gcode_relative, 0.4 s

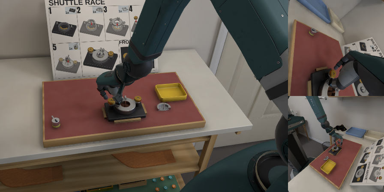R 613 42 78, 9 -22 -97, 93 36 1, 21, tips 15 22 124, 15 72 126, 7 43 74. Base. Camera -46 398 689, 63 -47 -62, -53 -84 9

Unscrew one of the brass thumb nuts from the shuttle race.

G91 G1 X-0.5 Y-1.7 Z0.9 A13.1 B4.9 C-19.2 S21.0
